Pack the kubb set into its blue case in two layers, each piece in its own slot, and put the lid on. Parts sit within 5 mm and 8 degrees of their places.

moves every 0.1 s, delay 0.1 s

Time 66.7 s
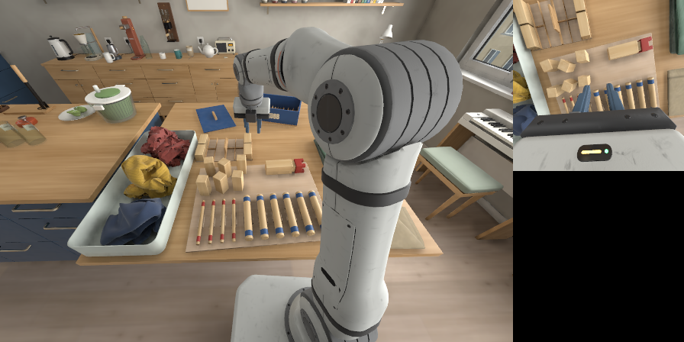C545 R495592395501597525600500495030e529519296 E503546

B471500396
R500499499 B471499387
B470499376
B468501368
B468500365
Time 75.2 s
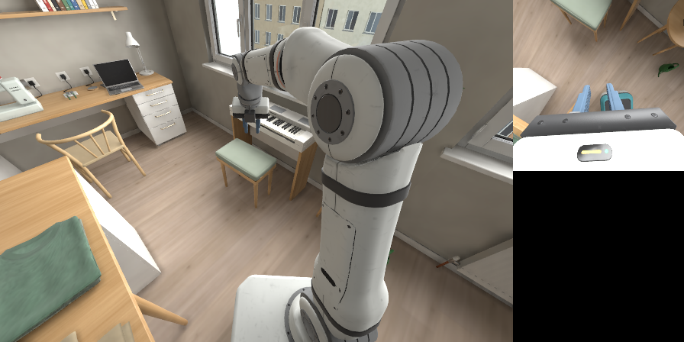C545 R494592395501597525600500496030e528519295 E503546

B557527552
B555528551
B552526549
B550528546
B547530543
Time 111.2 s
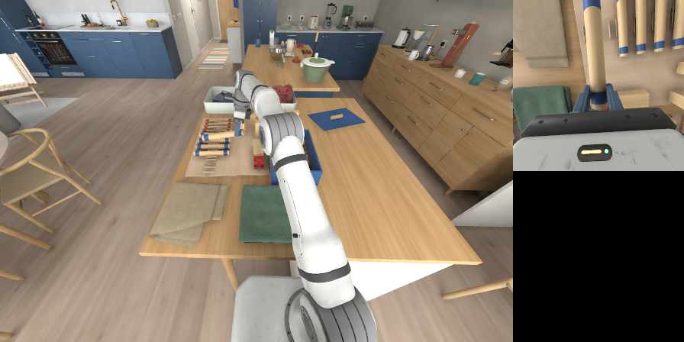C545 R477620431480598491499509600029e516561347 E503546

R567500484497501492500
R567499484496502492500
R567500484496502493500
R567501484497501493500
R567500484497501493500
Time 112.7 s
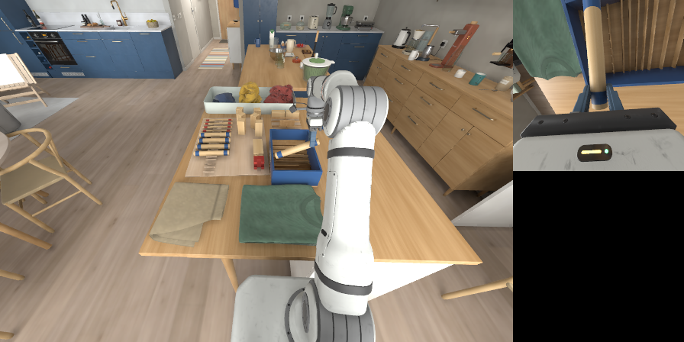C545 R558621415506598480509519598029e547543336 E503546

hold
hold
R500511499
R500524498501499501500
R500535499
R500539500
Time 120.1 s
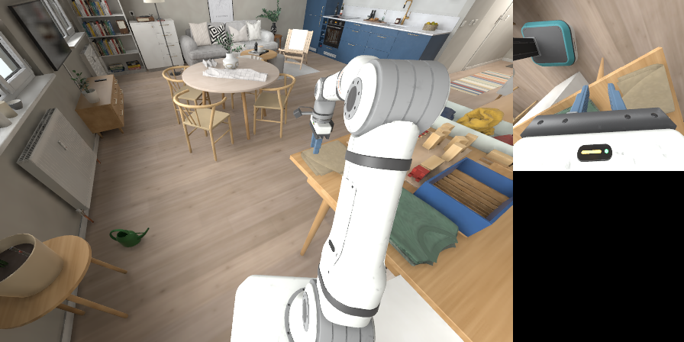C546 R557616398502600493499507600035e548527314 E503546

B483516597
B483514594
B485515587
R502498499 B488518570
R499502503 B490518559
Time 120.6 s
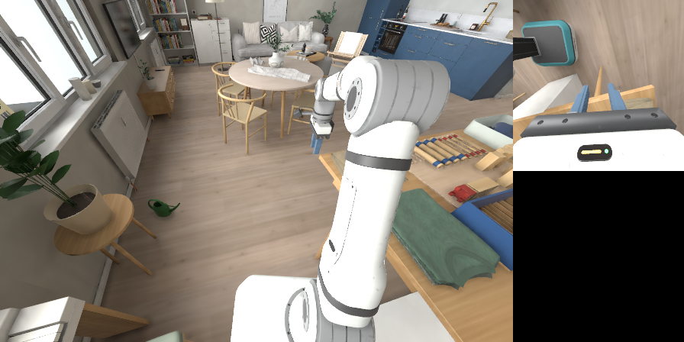C545 R557615399502600494499506600035e545527316 E503546

R502500500500501500500 B492518548
R503499498 B494520533
hold
B498521514
B501521508
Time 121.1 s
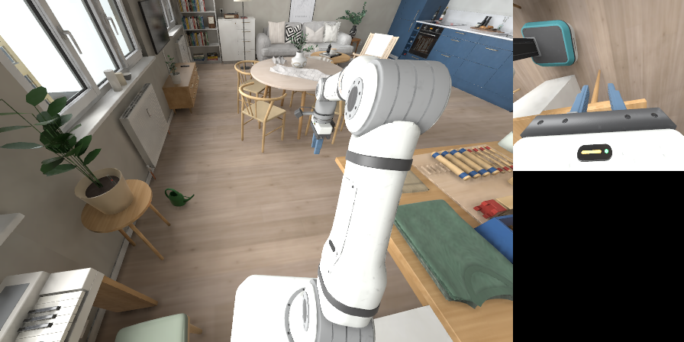C545 R558616398502600494500506600035e547527315 E503546

R500500501 B503521499
B505521494
B508522490
B510522486
R500501501 B512522484
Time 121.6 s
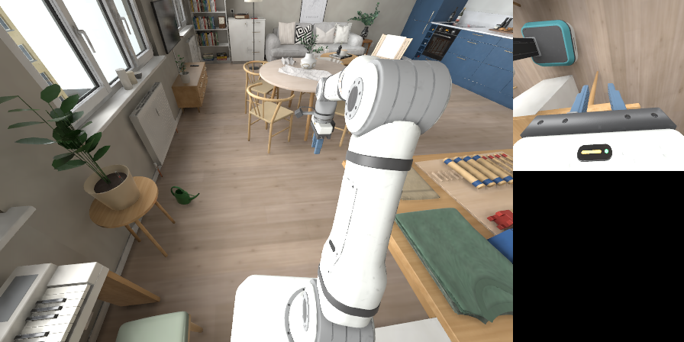C545 R558616399502600494500506600035e546527315 E503546

B514521483
B517521482
R500500500 B519521481
B521521481
B524520481
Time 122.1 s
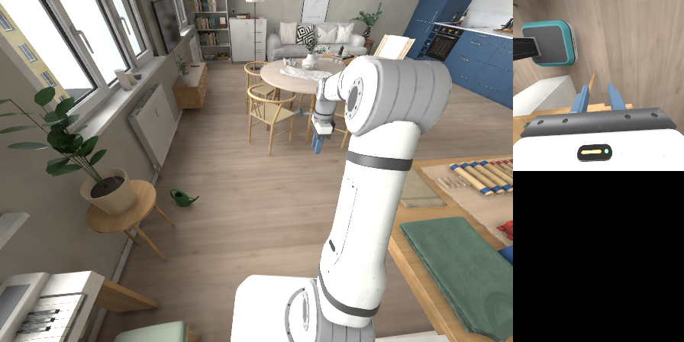C545 R558616399502600494500506600035e547527315 E503546

B526520481
B528519481
B530519481
B532518480
B533518480
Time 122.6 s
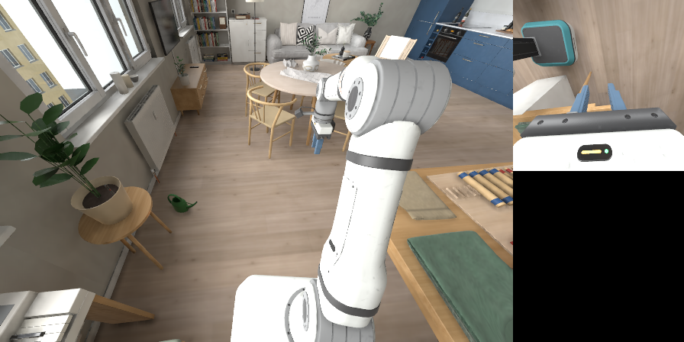C545 R558616399502600494500506600035e547527315 E503546

B535517480
B537517480
B539516480
B540515479
B541515479
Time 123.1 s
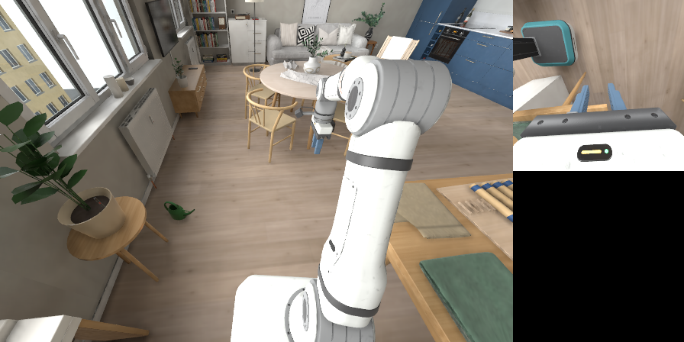C545 R558616399502600494500506600035e547527315 E503546

B543514479
B545513479
B546512479
B547511478
B548511478
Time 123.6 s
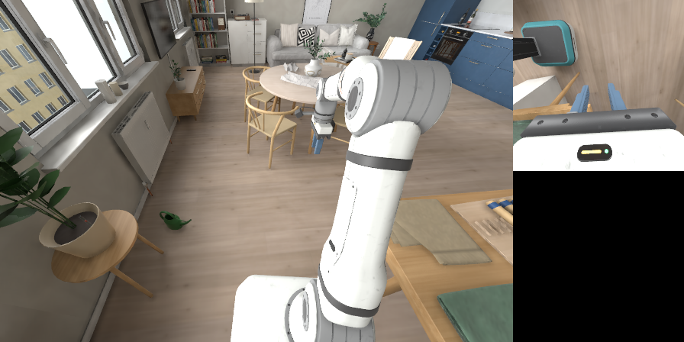C545 R558616399502600494500506600035e547527315 E503546

B549510478
B549509478
B550508477
B551507477
R501500500 B552506477
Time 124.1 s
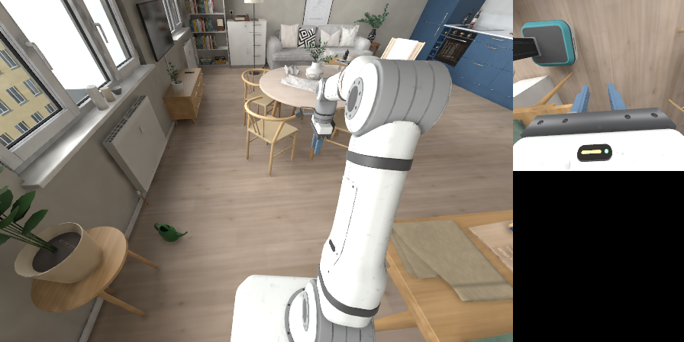C545 R558616399502600494500506600035e547527315 E503546

B553505477
B553504476
B553503476
B553502476
B554501476
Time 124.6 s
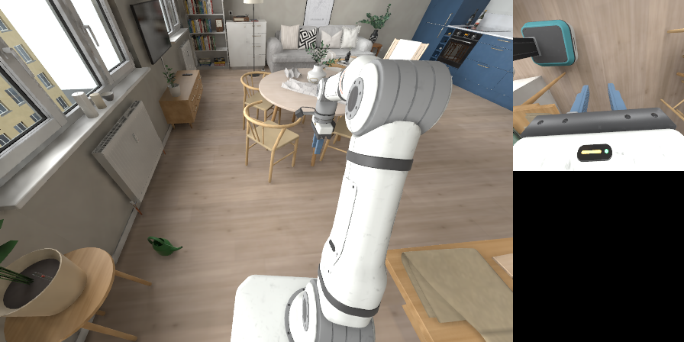C545 R558616398502600494500506600035e547527315 E503546

B554500477
B553499478
B553498480
B553497483
R499500500 B553497486
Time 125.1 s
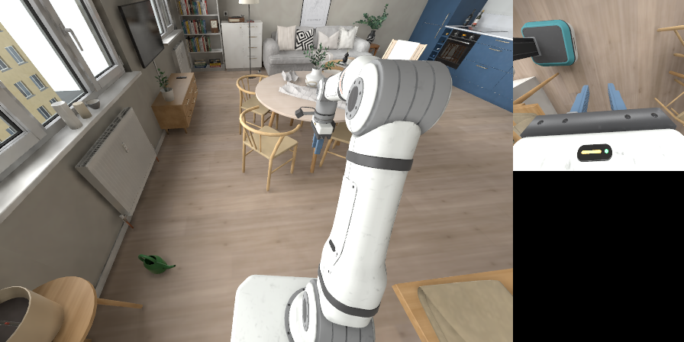C545 R558616399502600494500506600035e547527315 E503546

B553496489
B552496491
B551496494
B550495498
B549495501
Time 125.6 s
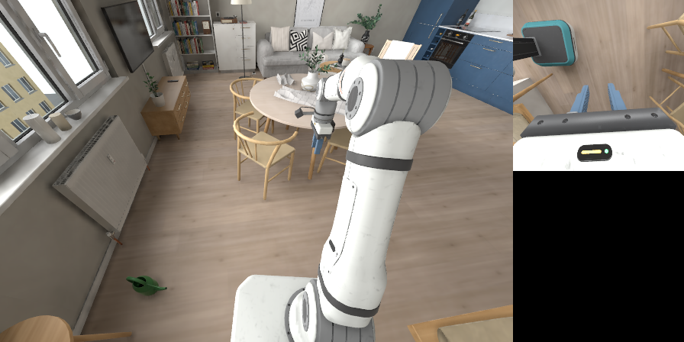C545 R558616398502600494500506600035e546527315 E503546

B548495505
B547495508
B545496510
B544496512
B543496512
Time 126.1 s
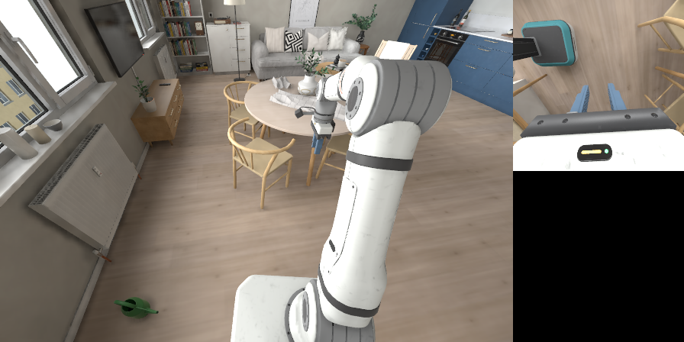C545 R558616398502600494500506600035e546527315 E503546

B542496512
B541497512
B539497513
B537497513
B535498512
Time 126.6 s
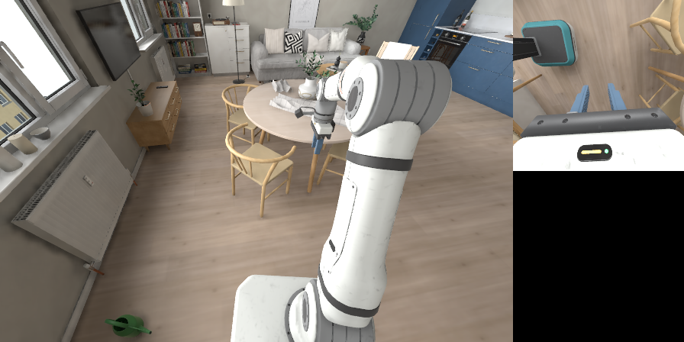C545 R558616398502600494500506600035e546527315 E503546

B534498512
B532498512
B530499512
B527499512
B525499512
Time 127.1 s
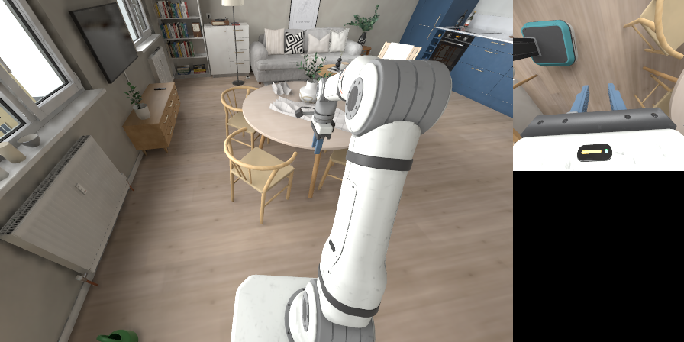C545 R558616398502600494500506600035e546527315 E503546

B524499512
B521499512
B519499512
R500499499 B517500511
B514500511
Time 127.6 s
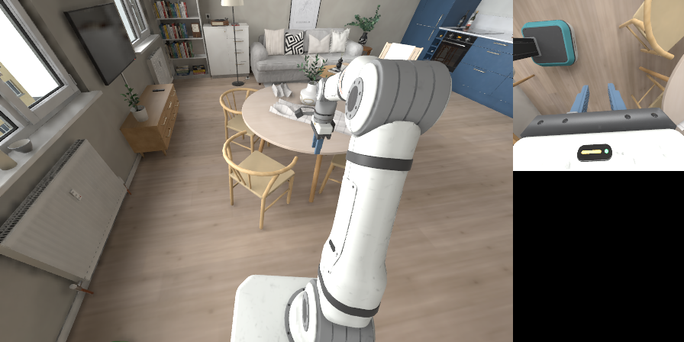C545 R558616398502600494500506600035e546527315 E503546

B512500511
B510500510
B507500509
B505500508
hold
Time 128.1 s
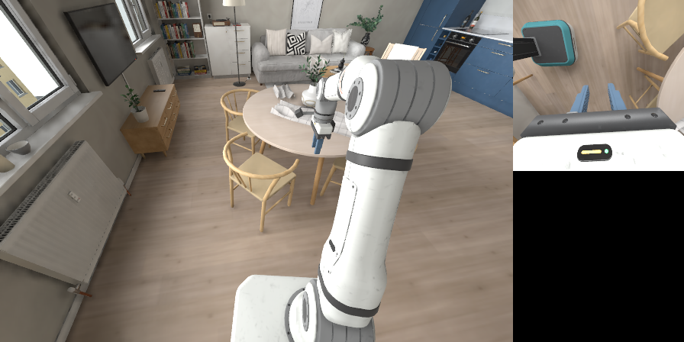C545 R558616398502600494500506600035e546527315 E503546

B502501504
B503501500
B505501494
B508501486
B511501476
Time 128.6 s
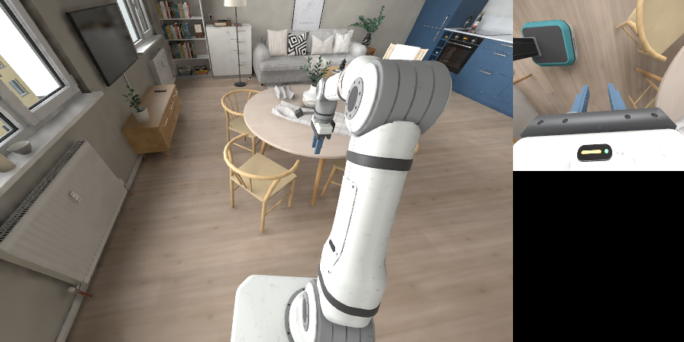C545 R558616399502600494500506600035e546527315 E503546

R501500500 B514500467
B517500460
B519499454
R501500500 B522498449
B525497446
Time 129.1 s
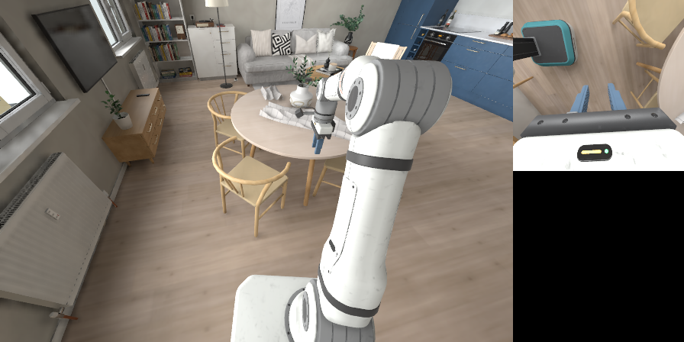C545 R558616399502600494500506600035e547527315 E503546

R501501501 B527496441
B530495436
B533493434
B535492433
B537491431
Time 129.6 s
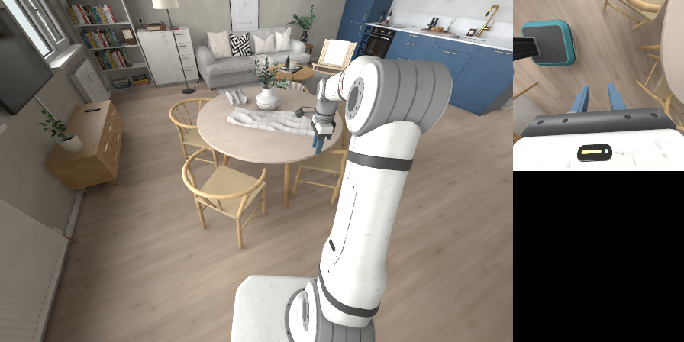C545 R558616399502600494500506600035e547527315 E503546

R500499499 B539488429
B541486428
B543485423
R500500499 B546482420
B549480418
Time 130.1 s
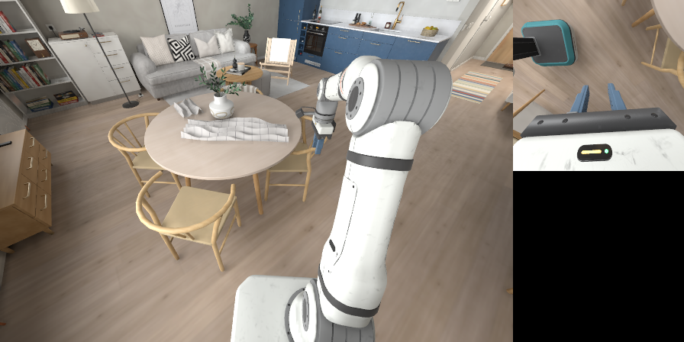C545 R559616399502600494500506600035e547527315 E503546

B549479412
R499499499500501500500 B550477409
B551473410
R503501501 B552472408
B551470404
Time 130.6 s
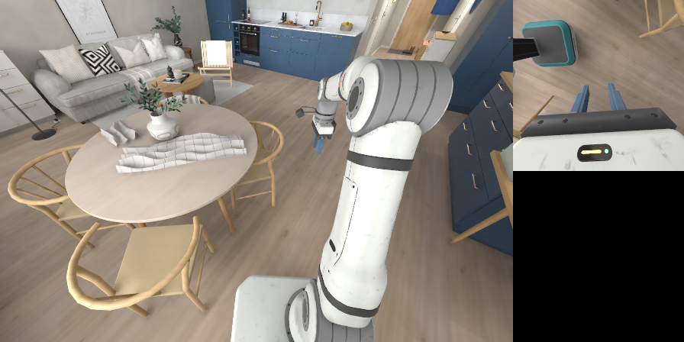C545 R558616398502600494501506600035e547527315 E503546

B553466406
B553463407
B550463404
B550459405
B551454414
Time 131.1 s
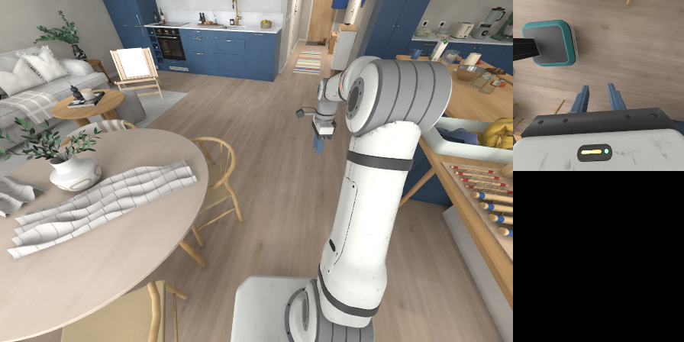C545 R559616398502600493501507600035e547527315 E503546

B548453409
B546451408
B547446420
B545443418
B544441415
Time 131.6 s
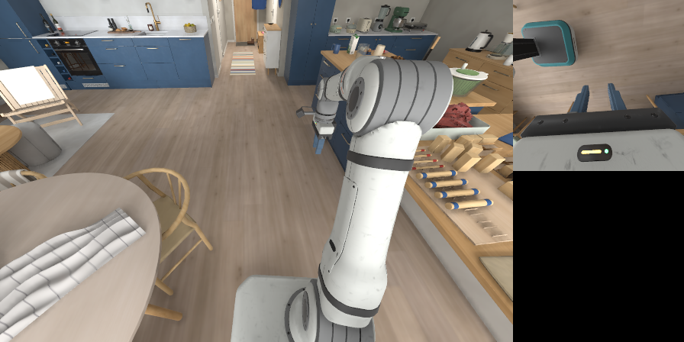C545 R559616398502600494501506600035e547527315 E503546

B547436424
B548433430
R501501501 B546433426
B548430430
B547428436
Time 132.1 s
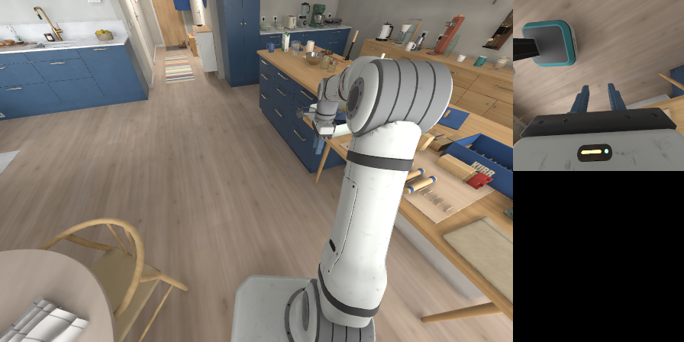C545 R559616399502600494501506600035e547527316 E503546

B543428434
B542426440
B539424450
B535423453
B532421458
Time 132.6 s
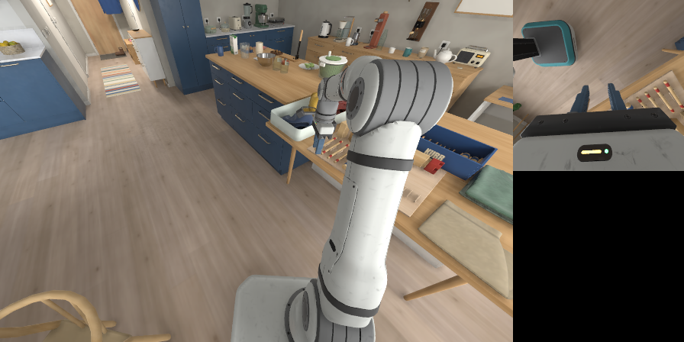C545 R559616398502600493501507600035e547527315 E503546

B530419465
R500501500500499500500 B526418468
R499500499 B523418472
B520416477
B516416485
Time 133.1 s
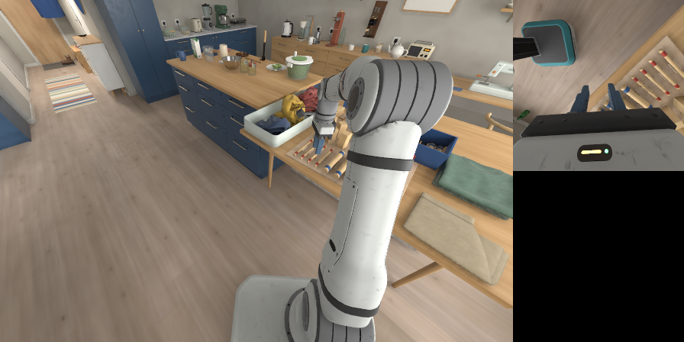C545 R559616398502600494500506600035e547527315 E503546

R499499500 B512415491
B509414499
B506413506
hold
hold
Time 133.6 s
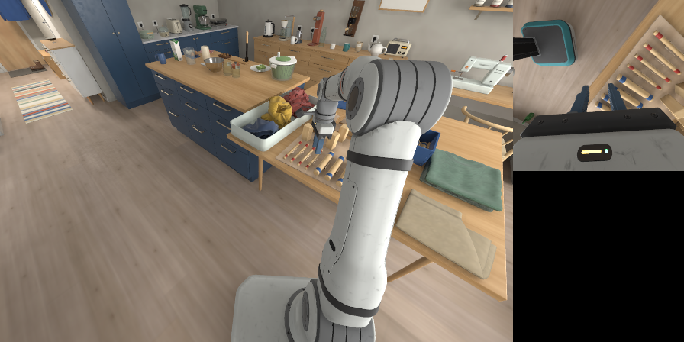C545 R559616398502600494500506600035e547527315 E503546

hold
hold
hold
hold
hold
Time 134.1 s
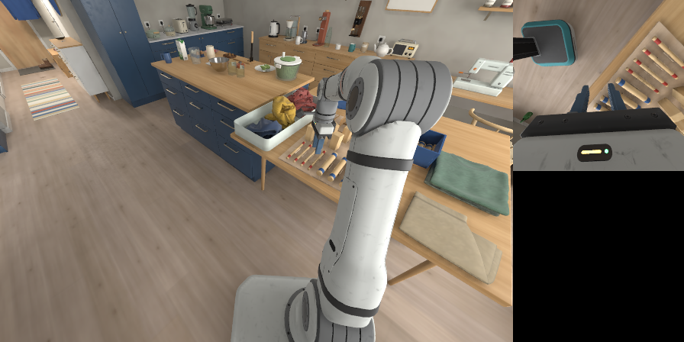C545 R559616398502600494500506600035e547527315 E503546

hold
hold
B501500498
B503500490
B507500476
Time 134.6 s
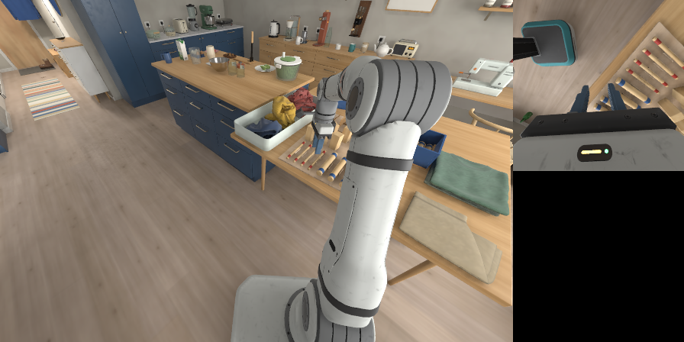C545 R558616399502600494500506600035e547527315 E503546

R501501501 B509500457
B512499447
R501499499 B516498436
B518497426
B519496416
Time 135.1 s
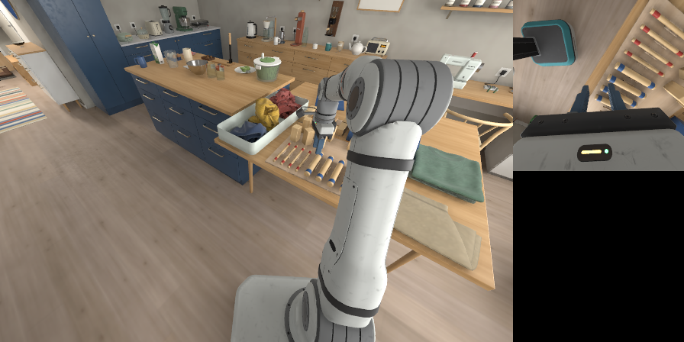C545 R559615399502600494500506600035e547527315 E503546

R500499499 B521494412
R501500500 B524490416
B522491415
B519490414
B519484429
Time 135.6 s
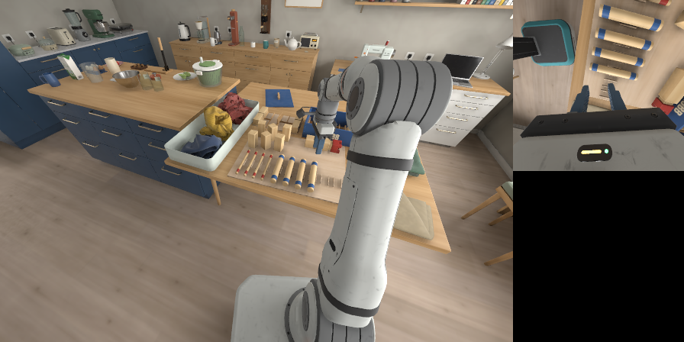C545 R559617398502600493500507600035e547527314 E503546

B517482438
B513482440
B512477456
R500501502 B508476469
B503475478
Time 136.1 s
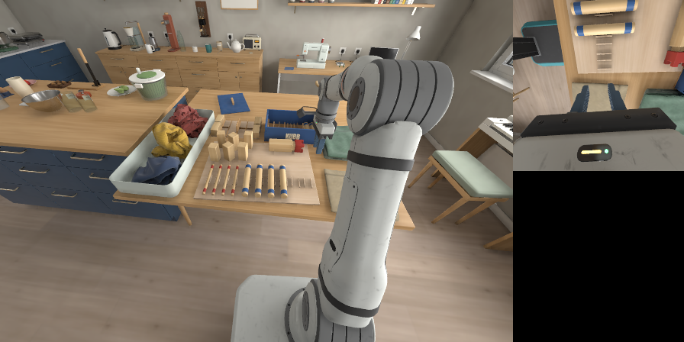C545 R559616399502600494500506600035e547527315 E503546

B501473495
hold
hold
R499500499
hold
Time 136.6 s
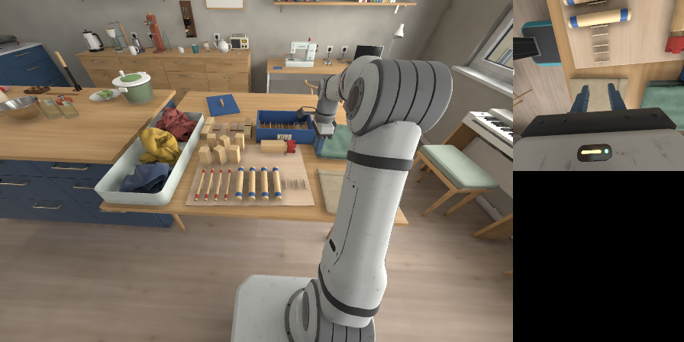C545 R559616399502600494500506600035e547527315 E503546

hold
hold
hold
B501500499
B508500497
